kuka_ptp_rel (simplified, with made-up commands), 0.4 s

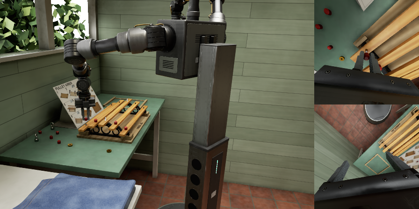R joints -21 146 38 117 -63 45 158, 429 -318 563, 0 0 -100, 0 100 0, 110. L joints 78 41 -112 83 -59 -6 -69, 520 356 101, 0 0 -100, -36 -93 0, 17. Torso joints 934. Base. Camera -768 1102 642, 66 -69 -30, -72 -70 3

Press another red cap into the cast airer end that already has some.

R: PTP_REL {A1 0.11, A2 -0.08, A3 0.02, A4 0.15, A5 -0.01, A6 -0.02, A7 0.07}
L: PTP_REL {A1 -2.18, A2 -1.33, A3 -0.28, A4 -2.97, A5 1.97, A6 -0.08, A7 -1.35}
L: GRIP(0.0)
